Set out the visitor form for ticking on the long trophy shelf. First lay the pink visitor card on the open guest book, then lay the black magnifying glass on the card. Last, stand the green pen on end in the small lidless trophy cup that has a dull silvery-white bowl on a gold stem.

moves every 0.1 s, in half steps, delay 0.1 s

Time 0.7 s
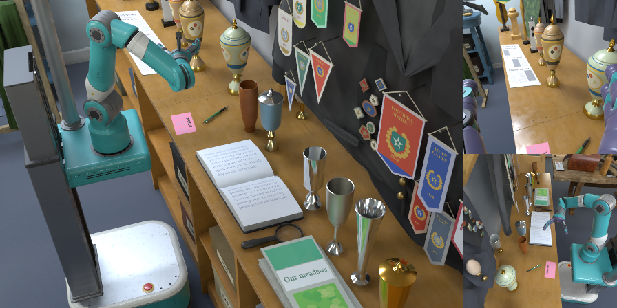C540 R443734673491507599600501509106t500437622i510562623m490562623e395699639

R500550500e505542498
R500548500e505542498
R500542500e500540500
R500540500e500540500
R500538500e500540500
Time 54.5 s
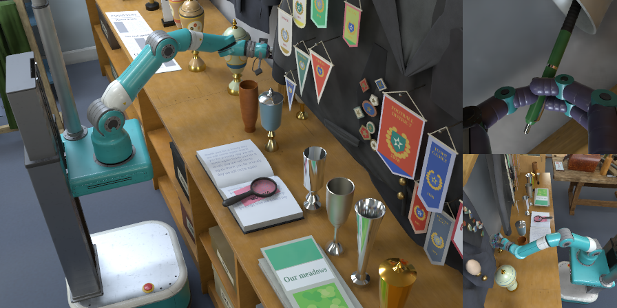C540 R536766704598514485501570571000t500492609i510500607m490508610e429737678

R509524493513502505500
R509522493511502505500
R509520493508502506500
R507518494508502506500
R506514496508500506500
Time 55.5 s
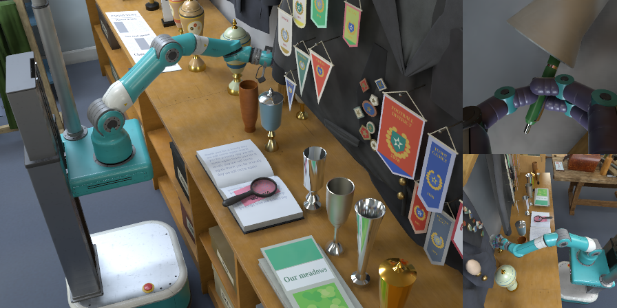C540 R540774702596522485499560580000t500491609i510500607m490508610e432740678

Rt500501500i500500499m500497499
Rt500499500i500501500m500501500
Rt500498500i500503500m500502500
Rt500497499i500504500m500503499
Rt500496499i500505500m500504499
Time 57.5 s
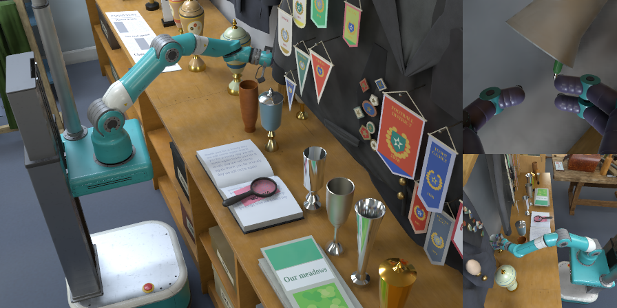C540 R538774702596522485499560580023t500481609i510518609m490518610e431739678

R458498522
R457496521
R455494518
R450484510501500498500
R444474500
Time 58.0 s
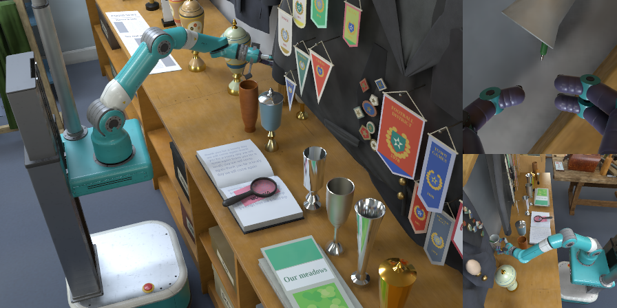C540 R525772708596522485499560580023t500481609i510518609m490518610e422731679

R440466492
R439460485
R439458481
R441458482
R450464485
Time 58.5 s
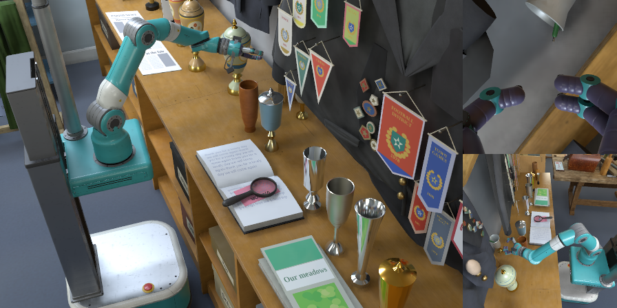C540 R510763705597521486499560580023t500481609i510518609m490518610e412721675

R460472487
R477484493
hold
hold
hold
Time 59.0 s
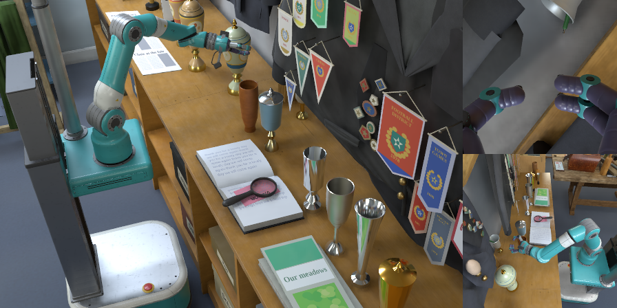C540 R501757703597521485499560580023t500481609i510518609m490518610e404716670

hold
hold
hold
hold
hold
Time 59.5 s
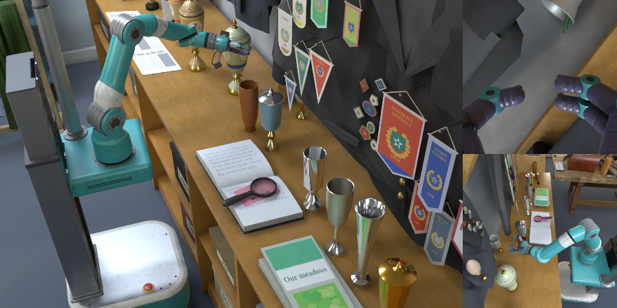C540 R502757703597521485499560580023t500481609i510518609m490518610e404716670

hold
hold
hold
hold
hold
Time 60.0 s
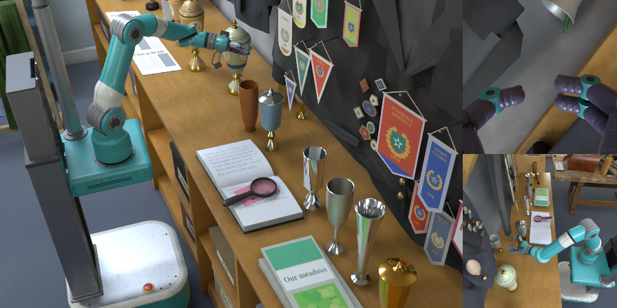C540 R502757703597521485499560580023t500481609i510518609m490518610e404716670

done
